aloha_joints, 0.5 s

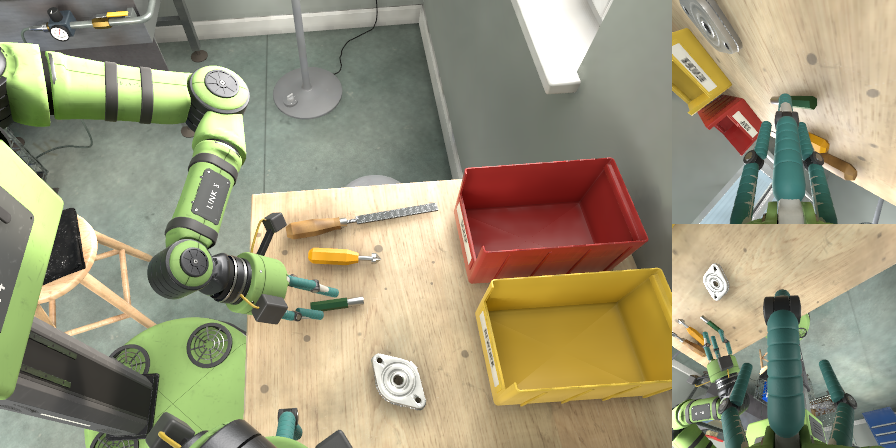R joints 98 52 -71 99 100 -114 51, 457 -257 265, 0 0 -100, 0 -100 0, 102. L joints 64 19 -92 119 19 -102 8, 471 15 47, 70 5 -71, -71 -5 -71, 38. Torso joints 781. Camera 513 -251 743, -1 49 -87, 100 -6 -5
[1.111, 0.324, -1.602, 2.077, 0.328, -1.786, 0.135, 0.37, 1.708, 0.905, -1.237, 1.736, 1.739, -1.989, 0.882, 1.00, 0.781]

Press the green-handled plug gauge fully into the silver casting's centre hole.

[1.076, 0.333, -1.639, 2.027, 0.276, -1.715, 0.138, 0.37, 1.708, 0.904, -1.237, 1.734, 1.739, -1.989, 0.881, 1.00, 0.781]
